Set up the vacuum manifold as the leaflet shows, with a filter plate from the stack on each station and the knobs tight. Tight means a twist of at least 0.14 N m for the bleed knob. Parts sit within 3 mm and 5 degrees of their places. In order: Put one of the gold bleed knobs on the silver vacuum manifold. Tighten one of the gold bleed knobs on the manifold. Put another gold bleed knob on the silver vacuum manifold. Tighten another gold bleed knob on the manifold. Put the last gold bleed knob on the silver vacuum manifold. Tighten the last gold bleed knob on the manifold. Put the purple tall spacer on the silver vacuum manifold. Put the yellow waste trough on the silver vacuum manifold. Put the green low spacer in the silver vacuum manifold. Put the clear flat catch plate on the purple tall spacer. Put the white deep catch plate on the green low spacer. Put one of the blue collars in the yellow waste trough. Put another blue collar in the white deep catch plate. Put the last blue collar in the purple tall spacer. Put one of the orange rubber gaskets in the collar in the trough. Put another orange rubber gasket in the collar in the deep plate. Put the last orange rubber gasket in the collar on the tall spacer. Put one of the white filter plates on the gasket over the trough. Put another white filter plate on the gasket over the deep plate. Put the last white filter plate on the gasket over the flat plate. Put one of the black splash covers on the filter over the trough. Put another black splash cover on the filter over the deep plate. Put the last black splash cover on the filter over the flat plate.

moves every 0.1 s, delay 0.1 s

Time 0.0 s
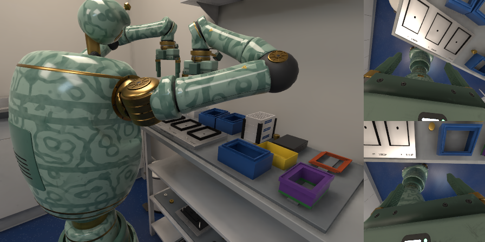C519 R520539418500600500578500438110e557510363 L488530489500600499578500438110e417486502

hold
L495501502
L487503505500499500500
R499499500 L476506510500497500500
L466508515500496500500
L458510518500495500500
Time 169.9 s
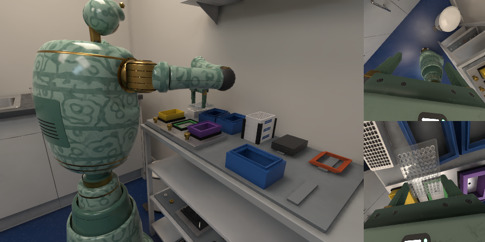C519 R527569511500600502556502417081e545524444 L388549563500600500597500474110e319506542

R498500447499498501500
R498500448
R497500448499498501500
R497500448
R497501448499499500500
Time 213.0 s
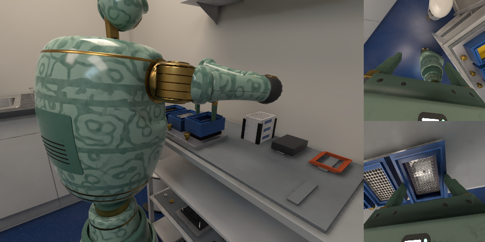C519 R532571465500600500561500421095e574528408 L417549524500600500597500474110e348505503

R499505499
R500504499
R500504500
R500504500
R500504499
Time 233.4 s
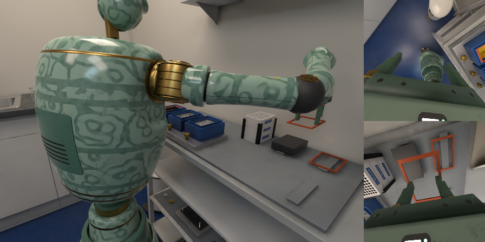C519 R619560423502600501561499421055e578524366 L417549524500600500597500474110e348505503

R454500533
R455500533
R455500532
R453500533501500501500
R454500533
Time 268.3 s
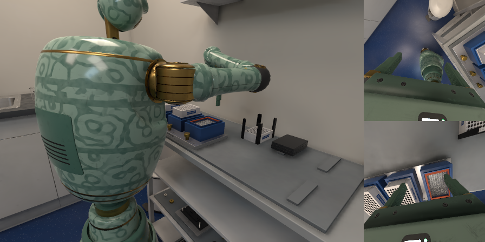C519 R542558483500600501561501421096e569521418 L417549524500600500597500474110e348505503

R551500481e510504474
R551500481e508504477
R549500481e506504480
R549500481e504505483
R549500481
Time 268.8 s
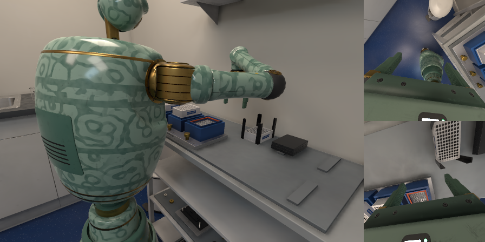C519 R570558474499600501561502421099e575524405 L417549524500600500597500474110e348506503

R549504481
R545510483
R531526488
R516542494
R506546498
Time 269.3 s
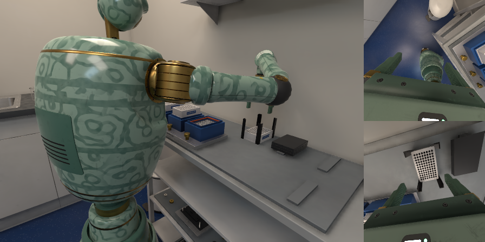C519 R595564466499600502561502421099e576528399 L417549524500600500597500474110e348505503

R501540500
R498528500
R498516500
R499507500
hold
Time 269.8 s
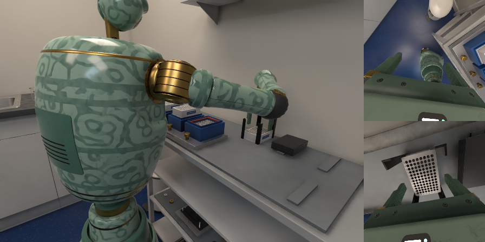C519 R596582466500600502561501421099e575538397 L417549524500600500597500474110e348505503

hold
hold
hold
R500506500
R500513500
R499517500
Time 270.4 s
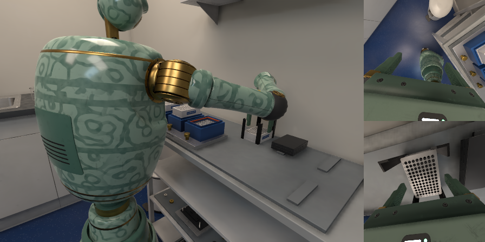C519 R596585466500600502561501420099e575539397 L417549524500600500597500474110e348505503

R499517499
R500513499
R500507499
R500503499
hold
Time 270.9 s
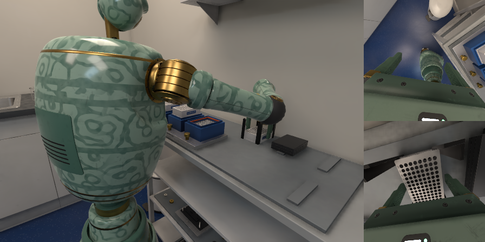C519 R596591466500600502561501420099e574542397 L417549524500600500597500474110e348505503

hold
R499500500500499500469
hold
hold
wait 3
R500491500
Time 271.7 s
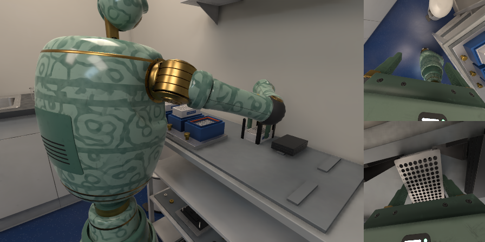C519 R596592466500600502561501421081e574543397 L417549524500600500597500474110e348505503

R500480500
R500467499
R500457500
R500450500
R498449500e504476506
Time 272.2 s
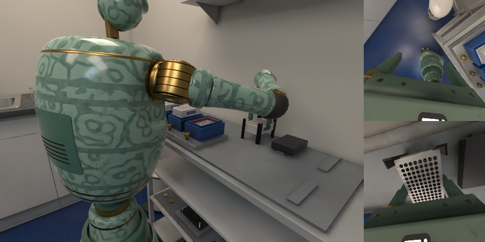C519 R596579466500600502561501421081e575536397 L417549524500600500597500474110e348505503

R491450501
R480458501
R465474501
R453489501
R448497501
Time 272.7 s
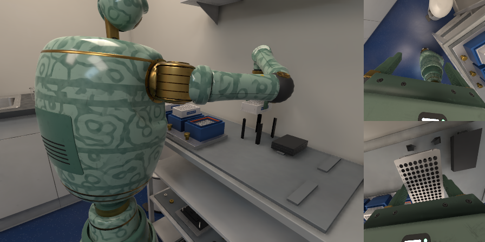C519 R587556466501600502561501421081e577524397 L417549524500600500597500474110e348505503

R447499501
R446500501e499497506
R446499501e499498508
R445499501e498495512
R447500501e496494518
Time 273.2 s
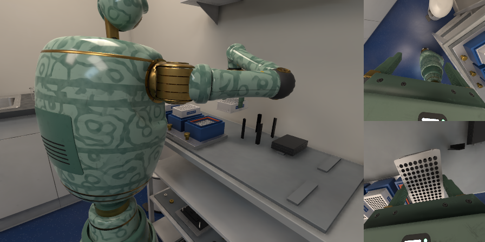C519 R559556465501600501561501421081e577521398 L417549524500600500597500474110e348505503

R447502501
R449508501
R463518501
R480527500
R491525500
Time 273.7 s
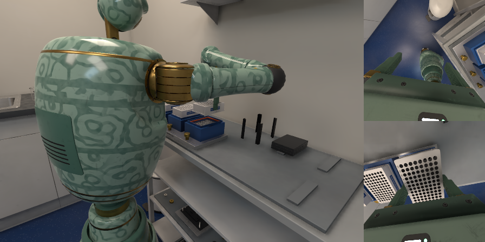C519 R533560464501600500561500421081e574520407 L417549524500600500597500474110e348505503

R496516500e499515500
R499506500e499509500
hold
R500500499
hold
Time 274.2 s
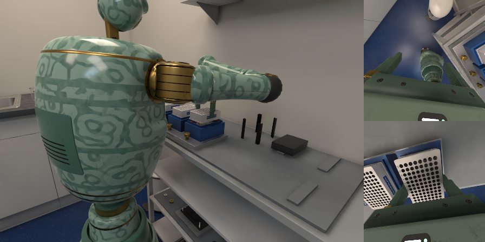C519 R531568464500600500561501421081e574527408 L417549524500600500597500474110e348505503

hold
R499501500
R499503500
R500504499
R500503499
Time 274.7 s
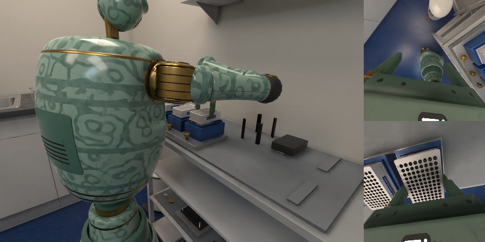C519 R531569464500600500561501421081e574527408 L417549524500600500597500474110e348505503

R499503499
R499504500
R500504500
R500503499
R500502499
